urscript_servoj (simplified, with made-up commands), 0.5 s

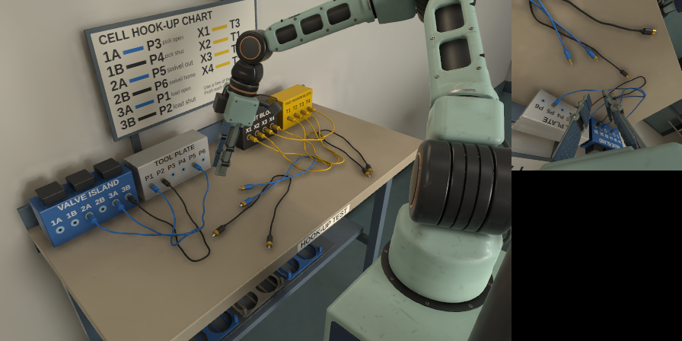R joints 62 59 73 104 -50 51 -34, 549 -23 127, 16 31 -94, -87 49 1, 28. Torso joints 413. Base. Camera -83 446 620, 61 -56 -55, -69 -72 -4
servoj([1.0747, 1.0343, 1.2762, 1.8176, -0.8646, 0.8980, -0.5959])
rq_move(204)
set_torso([0.413])
set_base([0.000, 0.000, 0.0000])

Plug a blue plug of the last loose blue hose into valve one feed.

servoj([1.1177, 1.0631, 1.2628, 1.7884, -0.8629, 0.9151, -0.6715])
